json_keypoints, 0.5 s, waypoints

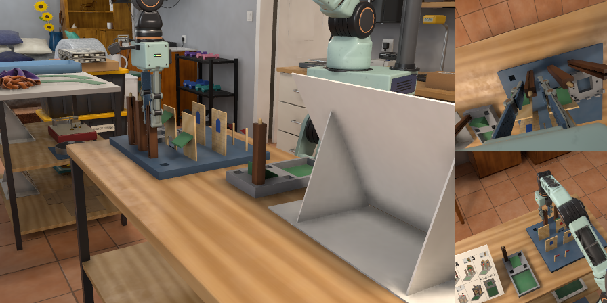R 641 -205 945, -1 0 -100, -29 -96 0, 34. Base. Camera 1335 655 1183, -72 -63 -29, -66 75 1
{"arm": {"points": [641.6, -205.5, 1064.6, 648.7, -179.2, 944.7, 633.1, -231.2, 944.6]}, "base": [0.0, 0.0, 0.000]}

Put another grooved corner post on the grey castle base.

{"arm": {"points": [642.8, -205.3, 1029.6, 650.3, -179.0, 909.6, 634.7, -231.0, 909.6]}, "base": [-0.1, -0.2, 0.000]}
